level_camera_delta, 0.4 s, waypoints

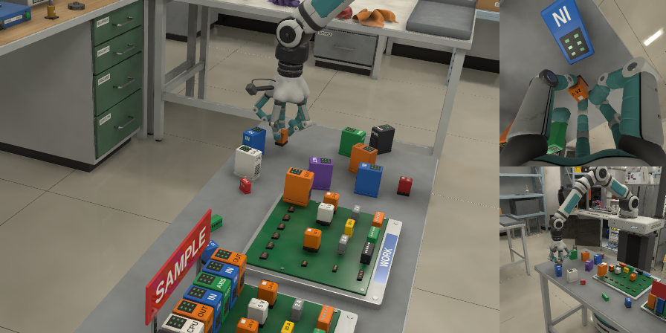R 135 648 1470, 0 100 0, 49 0 87, 24, tips 0 -28 147, 26 -9 109, 9 13 147, -9 13 147, -25 -8 108. Base. Camera 685, 4 46 89, 100 -8 0

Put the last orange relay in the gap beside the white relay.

R497441424500462500484t500508497i500500500m497494497r502495497l500500501 B500500500
